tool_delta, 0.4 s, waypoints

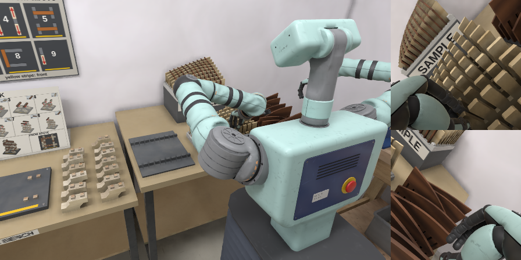R 528 450 1066, 0 100 0, -40 0 92, 14, tips 12 26 104, 17 52 105, 3 52 105. L 202 559 943, -4 100 6, 48 7 -87, 1, tips 12 -31 105, 18 -45 106, 3 -46 106. Base. Camera 658, 2 52 85, 100 -4 0

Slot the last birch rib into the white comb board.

R500500500500500500499t500500500i500500500 L502500502500499500499t501491497i499506498m501504498 B500500500
